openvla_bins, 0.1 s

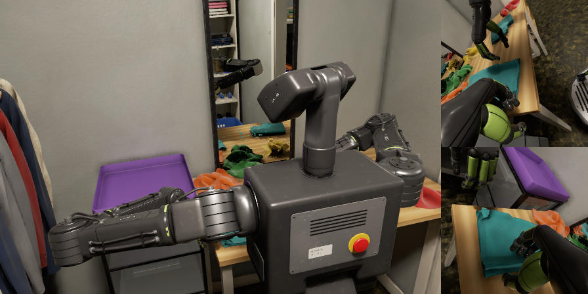R 161 241 1170, 6 91 40, -85 -17 50, 40, tips 15 19 124, 21 74 126, 3 74 126, -13 75 121, -28 76 109. L -35 302 1080, 6 91 40, -82 28 -50, 30, tips 15 -24 125, 21 -69 125, 4 -70 125, -13 -70 122, -28 -72 109. Base. Camera 1580, -6 -92 -40

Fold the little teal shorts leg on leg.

129 128 127 128 128 128 107 128 128 128 128 128 128 128 128 128 128 128 128 128 128 128 128 128 127 128 128 128 81 128 128 128 128 128 128 128 128 128 128 128 128 128 128 128 122 134 128
